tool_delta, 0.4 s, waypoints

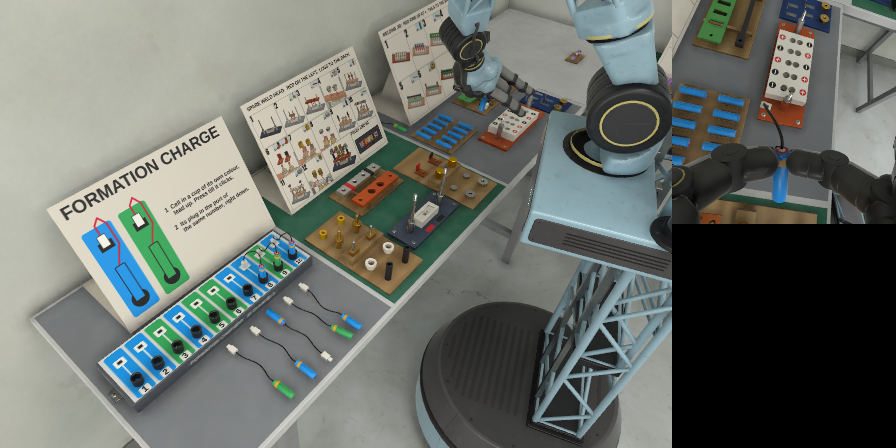R 409 713 1212, 45 78 43, 82 -18 -54, 6, tips 0 -17 158, 30 106 172, 0 12 160, -30 101 174. Base. Camera 915, 0 70 71, 100 -1 0

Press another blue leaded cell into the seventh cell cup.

R424443380514536477494t500503498i500505496m500495497 B500500500
